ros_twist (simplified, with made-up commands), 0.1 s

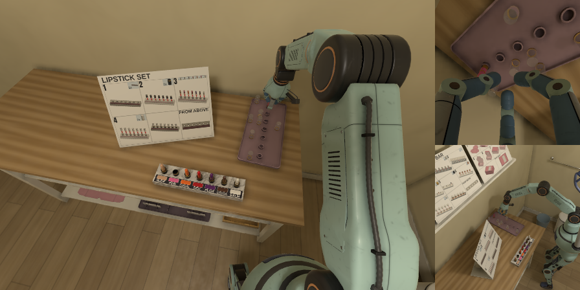R 665 -57 130, 23 -3 -97, -9 99 -5, 20, tips 0 -18 146, 16 9 146, -15 9 146. Base. Head -3 56. Camera 41 206 746, 56 -3 -83, -5 -100 0

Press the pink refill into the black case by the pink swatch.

twist: {linear: {x: 0.171, y: -0.069, z: -0.010}, angular: {x: -0.04, y: -0.03, z: 0.14}}
gripper: {position: 0.020}
thumb: {thumb_x: 0.000, thumb_y: 0.000, thumb_z: 0.000}
index: {index_x: 0.000, index_y: 0.000, index_z: 0.000}
middle: {middle_x: 0.000, middle_y: 0.000, middle_z: 0.000}
cmd_vel: {linear: {x: 0.000, y: 0.000}, angular: {z: 0.00}}
head: {pan: 0.00, tilt: 0.00}
